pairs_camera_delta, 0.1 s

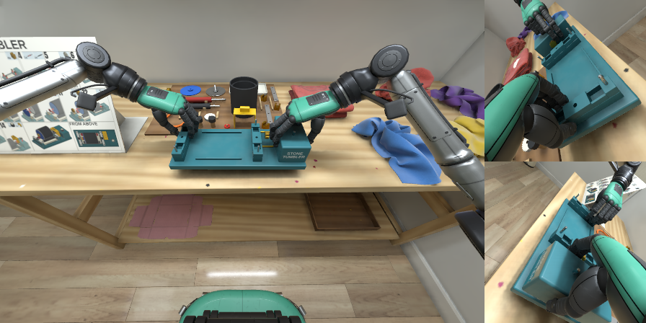R 126 -50 422, -16 62 77, -99 -9 -13, 64, tips 16 5 125, 23 85 125, 6 85 125, -10 43 56, -22 42 51. L -162 -77 456, 16 61 78, -99 11 12, 18, tips 14 -30 124, 20 -63 126, 3 -63 126, -13 -64 121, -28 -59 110. Base. Head 0 34. Camera 372, 0 -65 -76

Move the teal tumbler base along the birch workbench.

R: position x=+0 y=+10 z=+9 rotation rx=+0.2 ry=-0.3 rz=+0.3 grip=-15 thumb thumb_x=+3 thumb_y=+51 thumb_z=-13 index index_x=-1 index_y=-23 index_z=-3 middle middle_x=+0 middle_y=-24 middle_z=-7 ring ring_x=+0 ring_y=-1 ring_z=+0 little little_x=+1 little_y=+0 little_z=+0 | L: position x=+0 y=+12 z=+11 rotation rx=+0.3 ry=+0.1 rz=-0.4 grip=-15 thumb thumb_x=+5 thumb_y=-41 thumb_z=-21 index index_x=+0 index_y=+26 index_z=-12 middle middle_x=+2 middle_y=+13 middle_z=-6 ring ring_x=+1 ring_y=+9 ring_z=-3 little little_x=+0 little_y=+0 little_z=+0 | base forward=+0 left=+0 turn_left=+0.0
